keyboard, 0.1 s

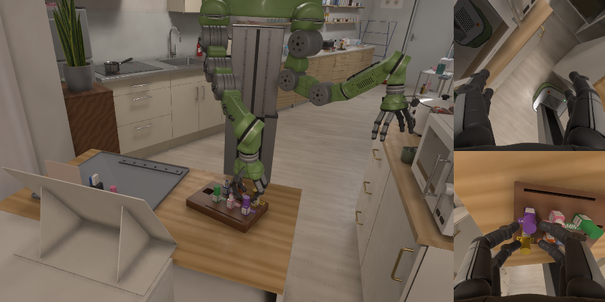R 94 572 862, 8 98 16, -90 0 43, 31, tips 18 -23 146, 18 23 147, -18 23 146, -18 -23 146. L 638 419 1071, 14 98 -15, -91 6 -41, 126, tips 18 74 147, 18 -74 147, -18 -74 147, -18 74 147. Base. Camera 672, 2 43 90, 100 -4 0

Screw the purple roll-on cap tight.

R> q1 x1
